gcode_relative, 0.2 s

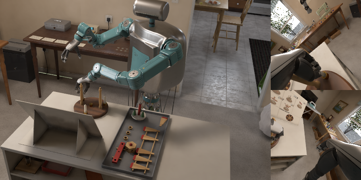R 484 -295 230, 0 0 -100, 100 0 0, 96, tips 15 -12 123, 21 106 124, 4 106 125. L 511 -89 83, 8 -2 -100, -79 61 -7, 4, tips 15 -35 124, 21 -51 125, 4 -59 126. Base. Camera 1205 1465 1157, -50 -69 -53, -83 56 6

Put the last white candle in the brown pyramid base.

T2 G91 G1 X0.0 Y0.0 Z0.0 A0.0 B0.0 C0.0 S8.2
T2 M100 (thumb) 0.0 1.6 0.2
T2 M100 (index) 0.1 -2.9 -0.1
T2 M100 (middle) -0.2 -1.2 0.1
